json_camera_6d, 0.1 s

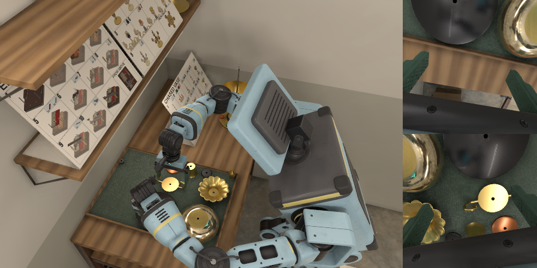R -118 180 1346, -2 76 65, -95 -21 22, 110. L -174 309 1230, 5 57 82, 95 22 -22, 109. Base. Camera 1274, -1 -67 -74
{"right": {"position": [-0.118, 0.180, 1.346], "rotation": [-0.303, 0.610, -0.732, -0.953, -0.213, 0.216], "gripper": 0.110}, "left": {"position": [-0.174, 0.309, 1.230], "rotation": [0.303, -0.792, 0.530, 0.951, 0.219, -0.216], "gripper": 0.109}, "base": [0.000, 0.000, 0.000]}

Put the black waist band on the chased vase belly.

{"right": {"position": [-0.134, 0.195, 1.369], "rotation": [-0.300, 0.576, -0.760, -0.953, -0.220, 0.209], "gripper": 0.110}, "left": {"position": [-0.190, 0.321, 1.256], "rotation": [0.301, -0.813, 0.498, 0.952, 0.221, -0.214], "gripper": 0.109}, "base": [0.000, 0.000, 0.000]}
